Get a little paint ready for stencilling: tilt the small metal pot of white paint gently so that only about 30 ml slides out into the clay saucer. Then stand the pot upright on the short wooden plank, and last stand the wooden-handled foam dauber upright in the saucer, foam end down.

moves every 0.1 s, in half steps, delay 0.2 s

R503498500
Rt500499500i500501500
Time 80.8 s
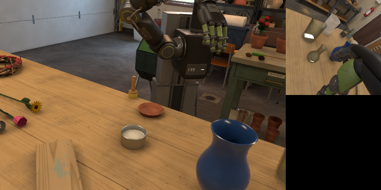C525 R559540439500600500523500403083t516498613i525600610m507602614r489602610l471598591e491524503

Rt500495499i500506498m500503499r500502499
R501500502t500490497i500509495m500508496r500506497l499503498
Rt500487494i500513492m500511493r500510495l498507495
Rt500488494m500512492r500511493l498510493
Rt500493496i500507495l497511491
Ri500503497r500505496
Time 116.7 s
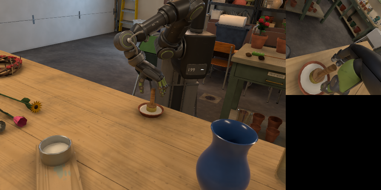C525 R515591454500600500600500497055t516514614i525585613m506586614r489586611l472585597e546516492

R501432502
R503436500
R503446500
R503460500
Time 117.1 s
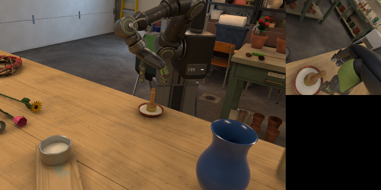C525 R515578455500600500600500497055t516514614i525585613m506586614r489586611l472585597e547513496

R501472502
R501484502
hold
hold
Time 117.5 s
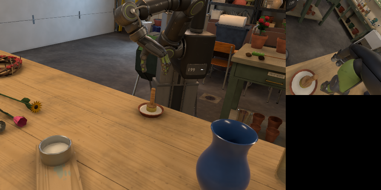C525 R515569455500600500600500497055t516514614i525585613m506586614r489586611l472585597e547512499

hold
hold
hold
hold
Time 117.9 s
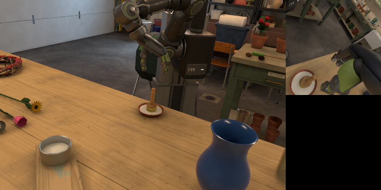C525 R515568455500600500600500497055t516514614i525585613m506586614r489586611l472585597e547512499

hold
hold
hold
hold
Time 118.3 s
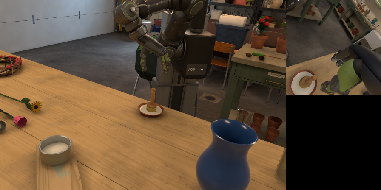C525 R515568455500600500600500497055t516514614i525585613m506586614r489586611l472585597e547512499

hold
hold
hold
hold
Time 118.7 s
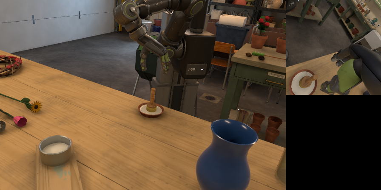C525 R515568455500600500600500497055t516514614i525585613m506586614r489586611l472585597e547512499

hold
hold
hold
hold
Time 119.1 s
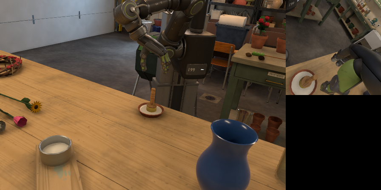C525 R515568455500600500600500497055t516514614i525585613m506586614r489586611l472585597e547512499

done
